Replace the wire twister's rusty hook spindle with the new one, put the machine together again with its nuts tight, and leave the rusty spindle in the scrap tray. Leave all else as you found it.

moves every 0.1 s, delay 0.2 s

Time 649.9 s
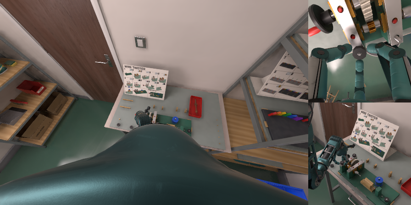C560 R477701320500600501547501412036t500473652i523513652m478513652e504649241

R501501500499461499500
R500500501500452500500
R500499501500450501500
R500499502500450501500
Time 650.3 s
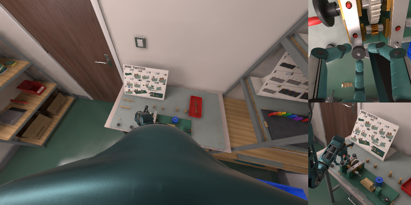C560 R477702320501600499571499430037t500473652i524514652m477513652e503649243

R500500501500451500500
R500500501500451500500
R500500501499453500500
R500500500499466500500
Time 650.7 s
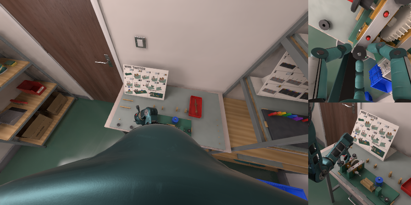C560 R477702320500600500600500496037t500473652i524514652m477513652e501649253

R500500500499482500500
R500500500500493500500
R500499500500498500500
hold
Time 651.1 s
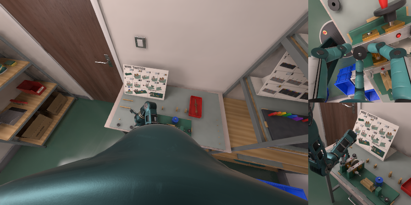C560 R477702319500600500589500546037t500473652i524514652m477513652e500648262

Rt500502500i498499500m501499500
Rt500508500i493496500m506497500
Rt500503499i496498499m503498499
Rt500514494i482489491m518490492
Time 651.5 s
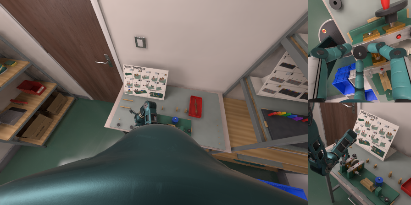C560 R477701320500600500588500547037t500473652i523514652m477513652e500648263

Rt500503500i501500500m502499501
Rt500501500i497498499m501499500
Rt500514493i480488488m519489489
Rt500527483i464479473m534481473
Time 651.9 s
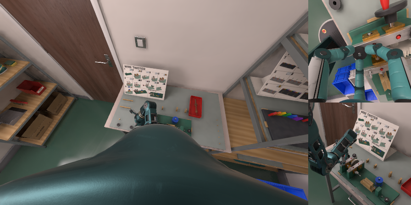C560 R477701320500600500588500547024t500480651i518511651m483510651e500648263

R500500500500503500500t500532479i460477465m538478466
R500500500500517499500
R501500499500533500500i462478467
R501499499500541500500
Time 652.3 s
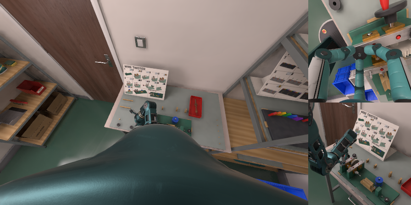C560 R477702320500600500589500546021t500482650i517510651m483510651e500648262

R501500499500542500500
R501500499501542500500
R501500499501542500500
R501500499500542500500
